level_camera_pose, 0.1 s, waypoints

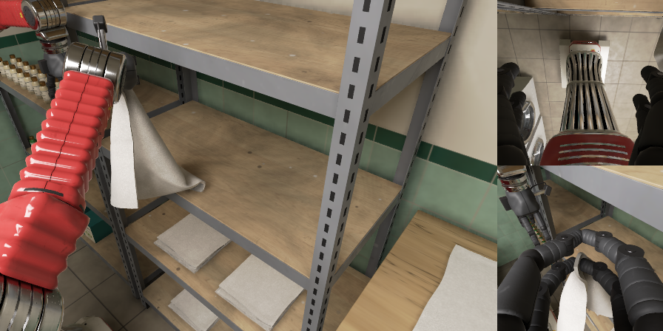R -269 262 699, -23 33 91, 97 0 24, 0, tips 18 -2 147, 18 7 148, -18 4 145, -18 -9 149. L -478 424 883, 0 100 0, 76 0 -65, 126, tips 18 74 147, 18 -74 147, -18 -74 147, -18 74 147. Camera 1580, 0 58 82, 100 0 0
R433565425477533591597500524000t500500500i500500500m500500500r500500500 L380606471500600500576500435126t500500500i500500500m500500500r500500500

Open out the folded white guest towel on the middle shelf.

R433547421476528593597500525000t500531477i500456464m500460469r500546464
